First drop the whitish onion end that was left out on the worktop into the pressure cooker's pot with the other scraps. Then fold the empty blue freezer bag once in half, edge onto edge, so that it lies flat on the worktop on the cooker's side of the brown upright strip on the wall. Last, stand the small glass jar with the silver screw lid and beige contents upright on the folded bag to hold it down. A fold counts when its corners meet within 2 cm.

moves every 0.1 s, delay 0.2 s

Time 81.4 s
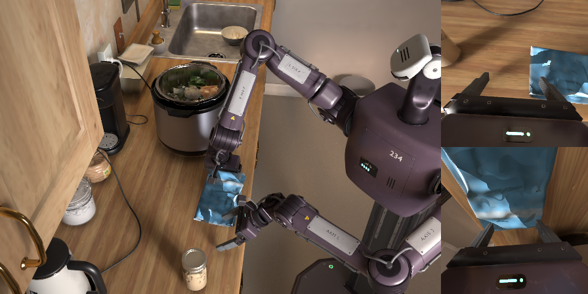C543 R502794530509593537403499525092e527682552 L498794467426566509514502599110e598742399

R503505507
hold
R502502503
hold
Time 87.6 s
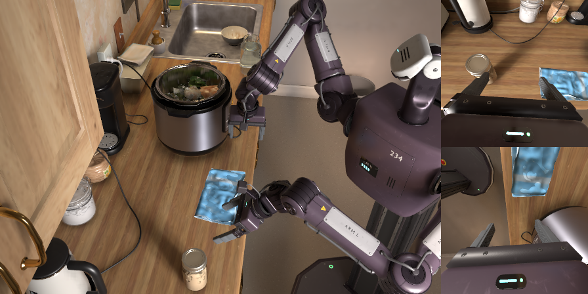C543 R521757541501599516400500509088e572668583 L496761444427567515522502598110e604732387

L494501465501503500500e509496491
L496500474501502500500
L498499482
L500499491500501500500
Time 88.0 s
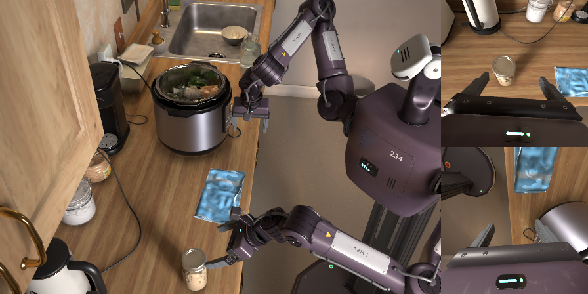C543 R523754542501599514400500510088e574668583 L492761427428567520527500596110e609731382

hold
hold
hold
L497506501
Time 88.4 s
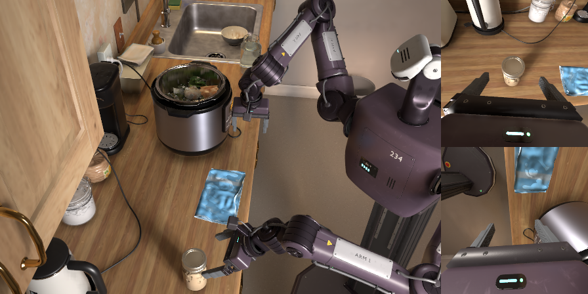C543 R523754542501599514400500510088e574668583 L492761424429567521528500596110e609730382

L491514502500500500493
L486521503
L482525503500500500490
L483524503
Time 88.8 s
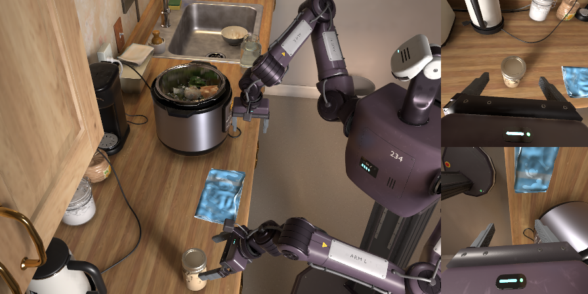C543 R523754542501599515400500510088e574668583 L487767425429567521528500596110e606732385

L485520503500499501495
L487515503
L489513502
L491510502
